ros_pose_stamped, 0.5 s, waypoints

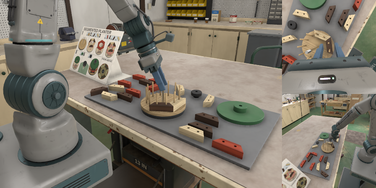R 455 -36 142, 24 -31 -92, -80 -60 0, 38. Base. Camera -54 -531 426, 58 70 -41, 76 -65 -4
pose: {position: {x: 0.4545, y: -0.0363, z: 0.1421}, orientation: {x: 0.877, y: -0.438, z: 0.179, w: 0.089}}
gripper: {position: 0.0378}
base: {forward: 0.0000, left: 0.0000, turn_left: 0.000}

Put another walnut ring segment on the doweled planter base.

pose: {position: {x: 0.5189, y: -0.1304, z: 0.1221}, orientation: {x: 0.777, y: -0.597, z: 0.155, w: 0.124}}
gripper: {position: 0.0459}
base: {forward: 0.0001, left: 0.0000, turn_left: 0.000}
